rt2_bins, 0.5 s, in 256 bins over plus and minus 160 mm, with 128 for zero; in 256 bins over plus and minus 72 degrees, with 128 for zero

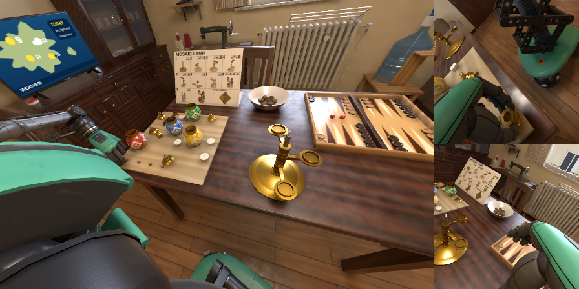R 512 -229 346, -10 37 -92, 73 66 19, 96, tips 15 -12 123, 21 106 124, 4 106 125, -13 107 122, -28 104 102. L 191 657 32, 0 0 -100, -10 99 0, 23, tips 15 -27 125, 24 -64 126, 7 -65 125, -10 -40 66, -21 -39 60. Base. Head 35 37. Camera 153 50 477, 52 46 -72, 57 -81 -11

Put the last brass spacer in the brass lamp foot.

0 128 128 128 128 128 128 0 128 128 128 128 128 128 128 128 128 128 128 128 128 128 128 128 128 135 128 128 128 239 129 123 127 128 130 127 127 130 128 128 128 126 128 128 126 128 128 128 128 128
